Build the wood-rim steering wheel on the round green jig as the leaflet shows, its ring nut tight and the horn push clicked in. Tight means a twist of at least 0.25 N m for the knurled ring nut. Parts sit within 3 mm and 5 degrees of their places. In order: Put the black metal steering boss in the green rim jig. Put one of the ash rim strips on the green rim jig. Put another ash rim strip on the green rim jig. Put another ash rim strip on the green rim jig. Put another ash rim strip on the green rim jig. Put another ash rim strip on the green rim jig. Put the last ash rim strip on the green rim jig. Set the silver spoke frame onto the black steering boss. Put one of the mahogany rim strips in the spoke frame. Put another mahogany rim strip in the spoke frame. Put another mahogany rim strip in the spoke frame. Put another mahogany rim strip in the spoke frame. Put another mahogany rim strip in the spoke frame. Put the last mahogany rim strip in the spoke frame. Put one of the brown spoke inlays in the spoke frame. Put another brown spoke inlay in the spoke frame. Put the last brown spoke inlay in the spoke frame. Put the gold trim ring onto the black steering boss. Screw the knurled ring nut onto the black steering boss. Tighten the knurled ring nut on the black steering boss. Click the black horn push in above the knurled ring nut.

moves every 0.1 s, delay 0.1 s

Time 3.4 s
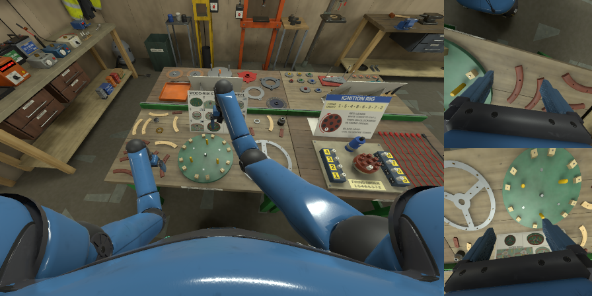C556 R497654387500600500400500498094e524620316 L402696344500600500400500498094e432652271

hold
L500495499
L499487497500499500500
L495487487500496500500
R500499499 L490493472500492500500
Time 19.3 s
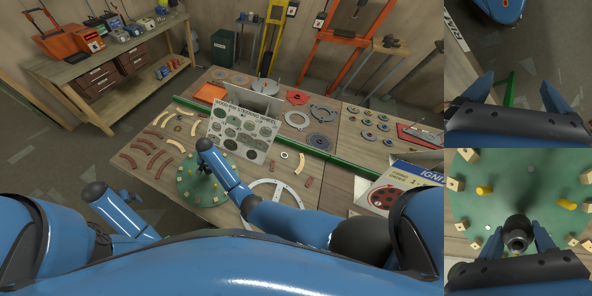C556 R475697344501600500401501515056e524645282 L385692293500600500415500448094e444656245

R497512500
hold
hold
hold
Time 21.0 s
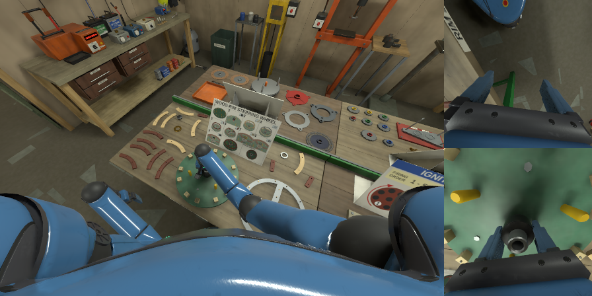C556 R474706344500600500401500515056e524646281 L384692293500600500415500448094e444656245

R500506499500499500500
R500504499500497500500
R500501499500494500500
R500500498500489500500
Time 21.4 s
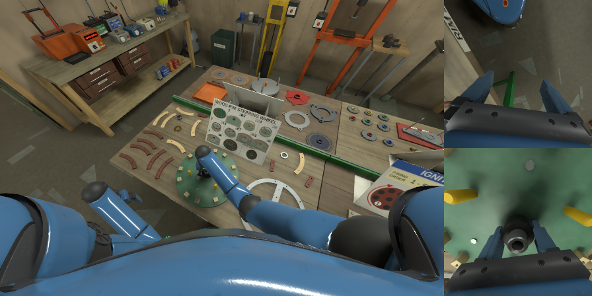C556 R474709344500600500401500512056e523645282 L384692293500600500415500448094e444656245

R500500499500477500500
R500500499500471500500
R500500499500491500500
R500500499500512500500
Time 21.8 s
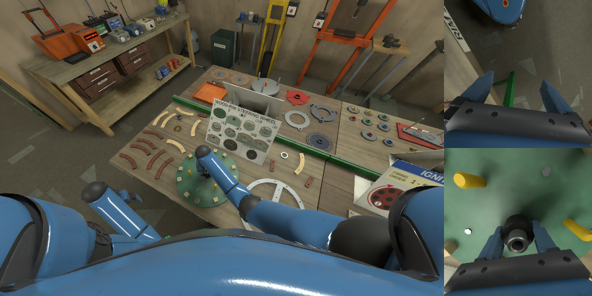C556 R474708344500600500401500484056e524645281 L384692293500600500415500448094e444656245

R500500499500514500500
hold
hold
R500501499500500500519
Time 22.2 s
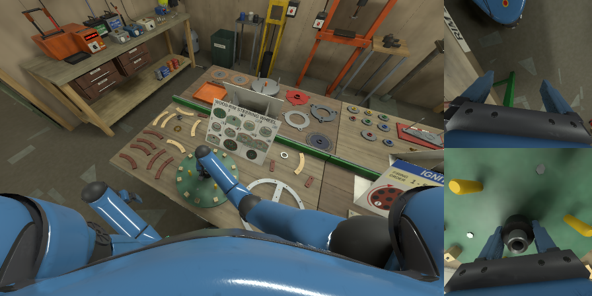C556 R474709344500600500400500497056e523646282 L384692293500600500415500448094e444656245

hold
hold
hold
hold
hold
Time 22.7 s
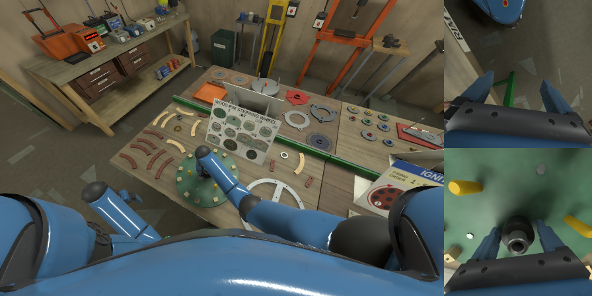C556 R474709344500600500400500497075e524646282 L384692293500600500415500448094e444656245

R500498500
R501488500
R503476500500501500500
R509469501500502500500
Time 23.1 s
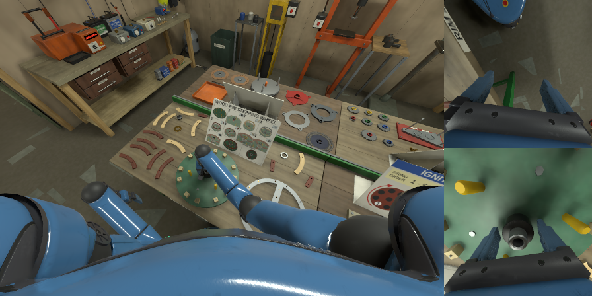C556 R475702344500600500400500498075e524646281 L384692293500600500415500448094e444656245

R517468502500503500465
R531476503500504500500
R545486504500505500500
R553494504500505499500
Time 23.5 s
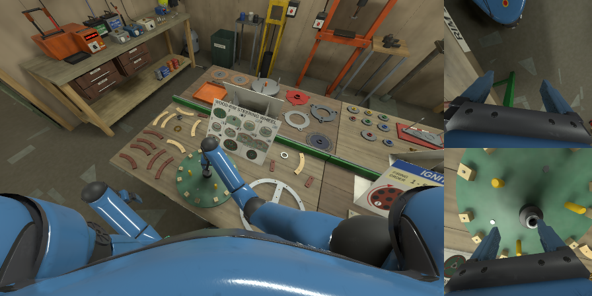C556 R488693345499600501400499504071e531649279 L385692293500600500415500448094e444656245

R555499504500505499500
R553501506499505500500
R550500508500504500500
R549500507500504499500
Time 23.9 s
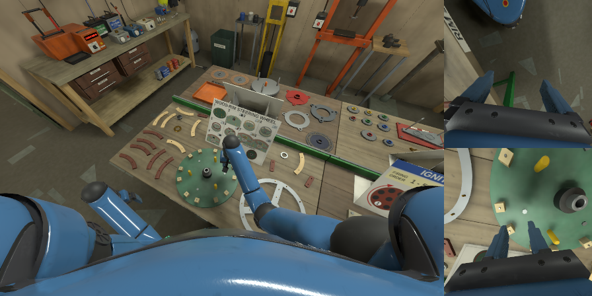C556 R511692348499600500401499511040e539651275 L384692293500600500415500448094e444656245

R550500506500505499500
R551499506500505499500
R552499506500505499500
R552499507500505499500
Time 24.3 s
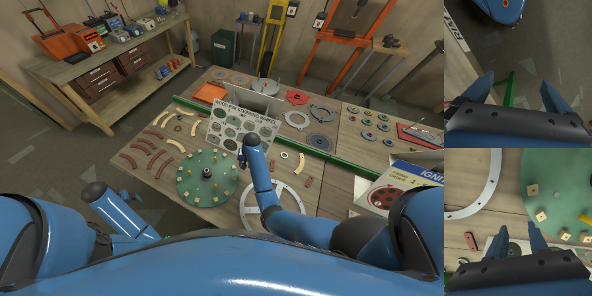C556 R537692351500600500402500520040e546652274 L384692293500600500415500448094e444656245

R551499508500504499500
R550499509500504499500
R550499509500505500500
R550499507500505500500
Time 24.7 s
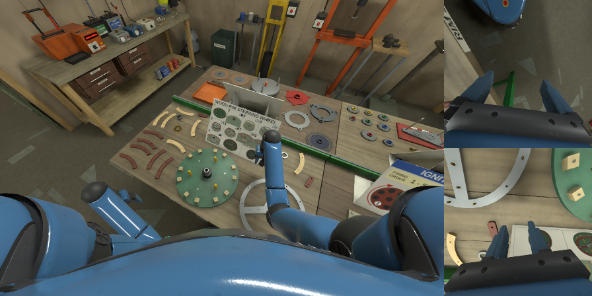C556 R557692354499600500403499526040e552651277 L384692293500600500415500448094e444656245

R551499505500505499500
R551500505500504499500
R551500505500504499500
R552500504500505499500
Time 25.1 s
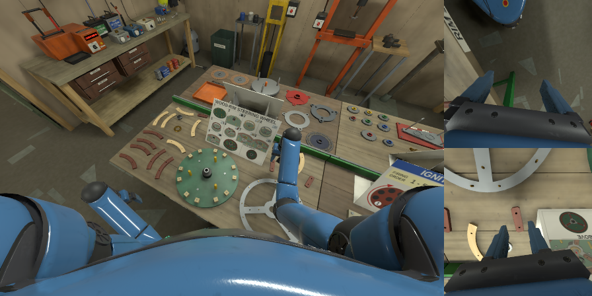C556 R580692357500600500405500532040e559649281 L384692293500600500415500448094e444656245

R553500504501505499500
R551500505501505500500
R550500505500505500500
R551502506500504499500
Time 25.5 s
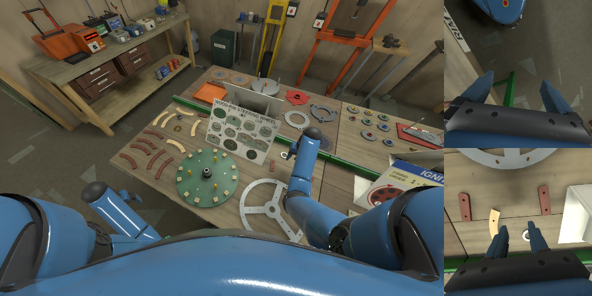C556 R603692359499600500408499539040e569645287 L384692293500600500415500448094e444656245

R550507506500504499500
R541515505500504499500
R530521504500504499500
R516522502500503500500
